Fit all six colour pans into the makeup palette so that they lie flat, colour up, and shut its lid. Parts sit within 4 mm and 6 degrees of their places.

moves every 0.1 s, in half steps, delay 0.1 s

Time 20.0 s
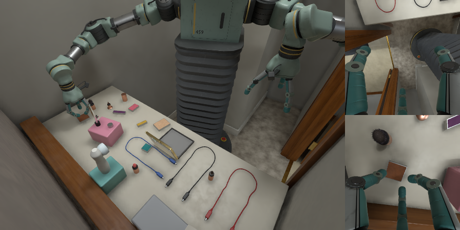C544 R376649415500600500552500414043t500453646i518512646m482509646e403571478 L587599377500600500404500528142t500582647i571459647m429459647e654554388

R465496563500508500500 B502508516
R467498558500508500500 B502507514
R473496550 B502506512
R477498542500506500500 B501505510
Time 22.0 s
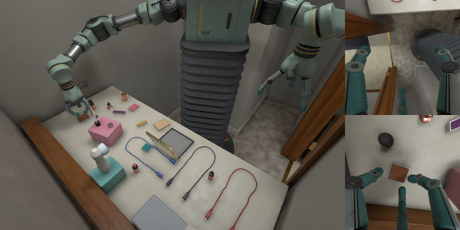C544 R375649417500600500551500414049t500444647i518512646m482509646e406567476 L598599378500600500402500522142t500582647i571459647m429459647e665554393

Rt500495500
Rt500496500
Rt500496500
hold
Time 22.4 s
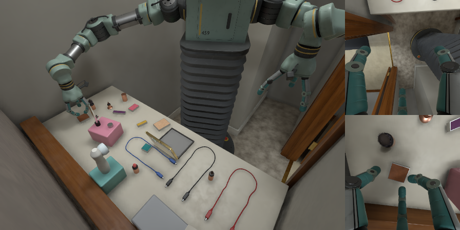C544 R375649417500600500551500414052t500439647i518512646m482509646e406567476 L598599378500600500402500522142t500582647i571459647m429459647e665554393

Rt500497500
hold
Rt500498500
Rt500498500
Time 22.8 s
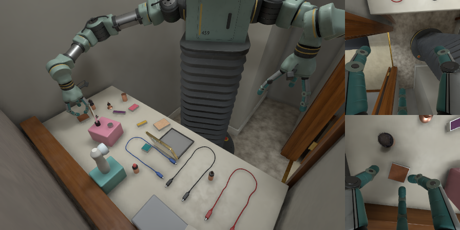C544 R375649417500600500551500414054t500435647i518512646m482509646e406567476 L598599378500600500402500522142t500582647i571459647m429459647e665554393

Rt500498500
R506496500t500498500
Rt500498500
Rt500498500
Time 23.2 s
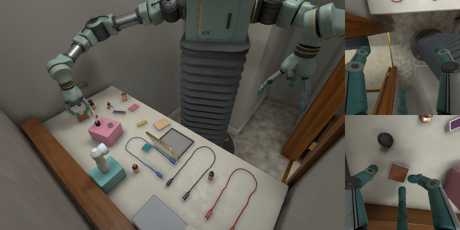C544 R375649417500600500551500414056t500433647i518512646m482509646e406567476 L598599378500600500402500522142t500582647i571459647m429459647e665554393

Rt500498500
Rt500498500
Rt500498500
Rt500498500
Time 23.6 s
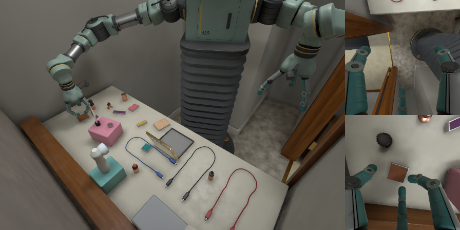C544 R375648417500600500551500414057t500431647i518512646m482509646e406567476 L598599378500600500402500522142t500582647i571459647m429459647e665554393

R504502499500496500500
R506510494500490500500t500499500
R510520486500482500500
R512530481501472502500
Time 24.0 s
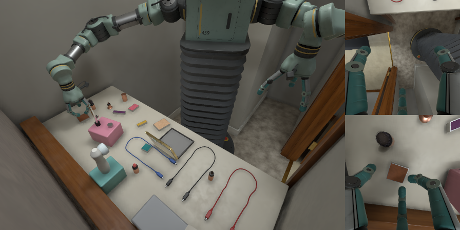C544 R376650416501600500553500415059t500429647i518512646m482509646e406568476 L598599378500600500402500522142t500582647i571459647m429459647e665554393

R510534481501470502500
R509534488501474502500
R505530496
R503526501
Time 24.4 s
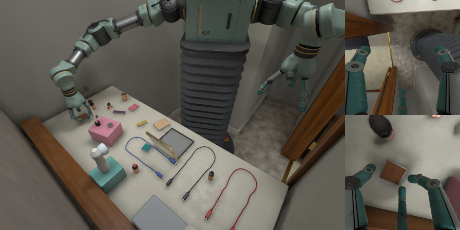C544 R377655413500600500565500424059t500429647i518512646m482509646e408571472 L598599377500600500402500522142t500582647i571459647m429459647e665554393

R503522501
R503516501
R501508502
hold
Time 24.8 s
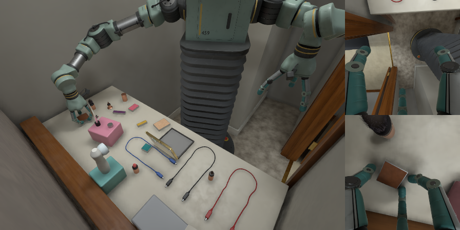C544 R377659413500600500567500425059t500429647i518512646m482509646e408573471 L598599378500600500402500522142t500582647i571459647m429459647e665554393

hold
R503498501
hold
hold
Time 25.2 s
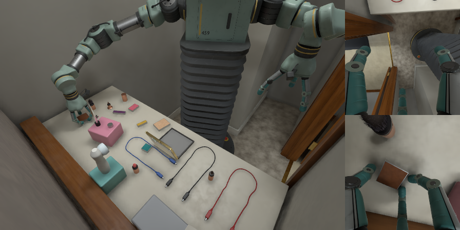C544 R377660413500600500567500425059t500429647i518512646m482509646e409574470 L598599378500600500402500522142t500582647i571459647m429459647e665554393

R503498501
R503500501
R501502502
hold
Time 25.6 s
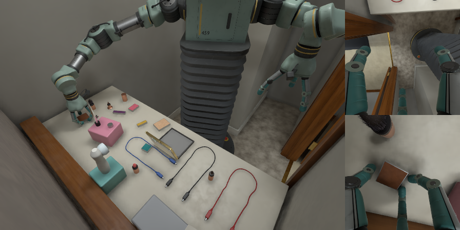C544 R377660413500600500567500425059t500429647i518512646m482509646e409574470 L598599378500600500402500522142t500582647i571459647m429459647e665554393

hold
hold
Rt500506501i500499500
hold
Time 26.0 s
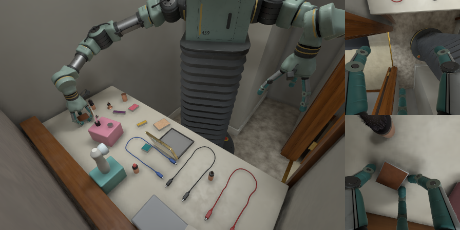C544 R377660413500600500567500425058t500429647i518512646m482509646e409574470 L598599378500600500402500522142t500582647i571459647m429459647e665554393

Rt500506501
Rt500506501i500499500
Rt500506501
Rt500506501i500499500
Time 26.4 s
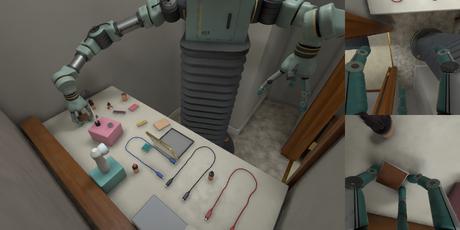C544 R377660413500600500567500425053t500437648i518511646m483509646e409574470 L598599378500600500402500522142t500582647i571459647m429459647e665554393

Rt500506501
Rt500506500i500499500
Rt500507500
Rt500507500
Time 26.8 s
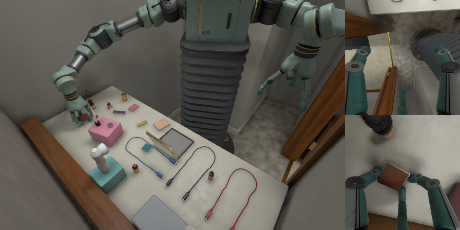C544 R376660413500600501567501425049t500443649i518510646m482510646e409574470 L598599378500600500402500522142t500582647i571459647m429459647e665554393

Rt500507500
Rm500498500
Ri500498500m501497499
hold
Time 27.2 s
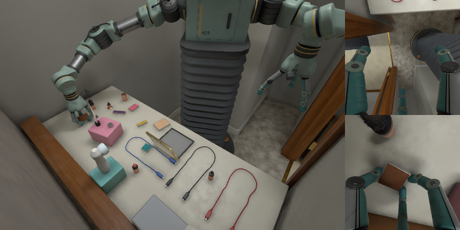C544 R377660413500600501567501425048t500445649i518511646m482511646e409574470 L598599378500600500402500522142t500582647i571459647m429459647e665554393

hold
R503494501t500505500
R503490501
R501486502
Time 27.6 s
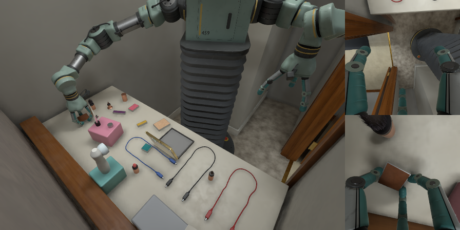C544 R377660413500600501567501425048t500445648i518511647m483510646e409574470 L598599378500600500402500522142t500582647i571459647m429459647e665554393

R501482502
R501480502
R503480503
R501482504
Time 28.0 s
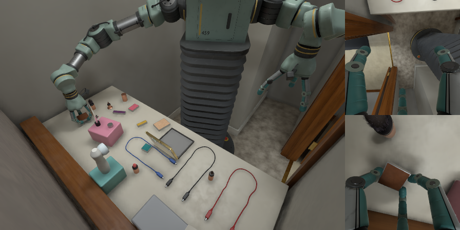C544 R377658413500600500567500425048t500445648i518511647m483510646e408573471 L598599378500600500402500522142t500582647i571459647m429459647e665554393

hold
hold
R503494501
hold
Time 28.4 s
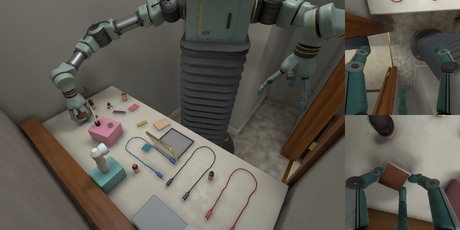C544 R376657413500600500567500425048t500445648i518511647m483510646e408572471 L598599378500600500402500522142t500582647i571459647m429459647e665554393

hold
R503478503
R503456503
R507428502500498500500
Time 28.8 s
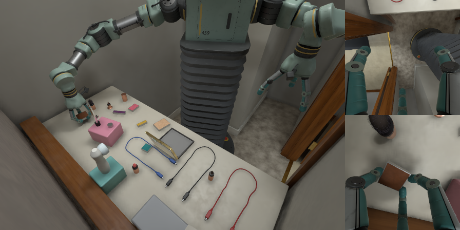C544 R377655413500600500567500425048t500445648i518511647m483510646e408572471 L598599377500600500402500522142t500582647i571459647m429459647e665554393

R513412502
R520412503
R530422506500498500500
R551434514
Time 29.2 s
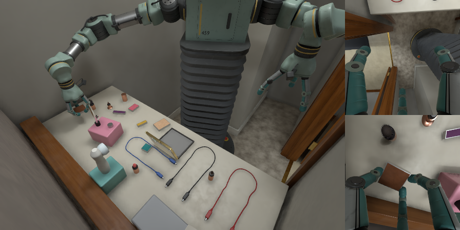C544 R378643413500600500567501426048t500445648i518511647m483510646e406566475 L598599378500600500402500522142t500582647i571459647m429459647e665554393

R577442520500498500500
R607452526500496500500
R626464528
R631476524
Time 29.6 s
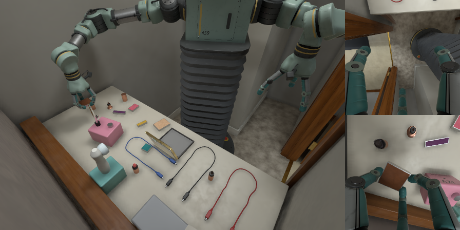C544 R390635416499600500568501427048t500445648i518511647m483510646e405560482 L598599378500600500402500522142t500582647i571459647m429459647e665554393

R631486516499496498500
R624494509
R624500503
R625504499499496498500
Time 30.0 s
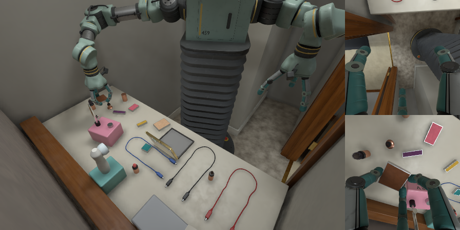C544 R410633418499600500570501428048t500445648i518511647m483510646e405557487 L598599378500600500402500522142t500582647i571459647m429459647e665554393

R627506494
R627506487
R624506480500496500500
R620506467
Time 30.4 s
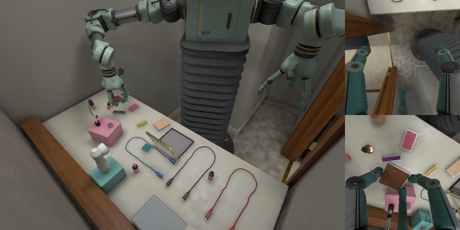C544 R430634417500600500571500429048t500445648i518511647m483510646e405561483 L598599378500600500402500522142t500582647i571459647m429459647e665554393

R614506458502496499500e519554404
R611508448
R607508443500496500500
R609512441500496500500
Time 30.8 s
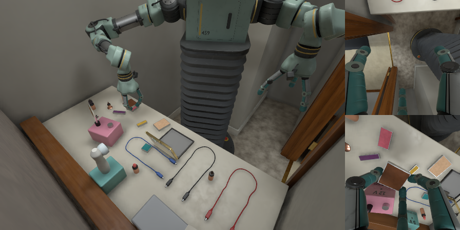C544 R448636410500600501572501430048t500445648i518511647m483510646e408570470 L598599377500600500402500522142t500582647i571459647m429459647e665554393

R608512439
R607514435500496500500
R605514431
R605514429500496500500
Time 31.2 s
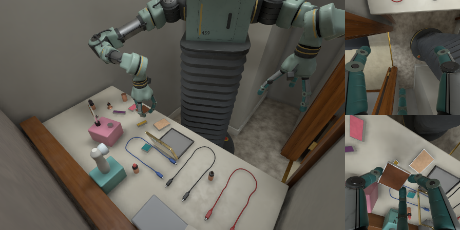C544 R465638400500600501573501432048t500445648i518511647m483510646e415578452 L598599377500600500402500522142t500582647i571459647m429459647e665553393

R604514428497496499500
R599514431497496499500
R591516434497496499500
R584516439500496500500
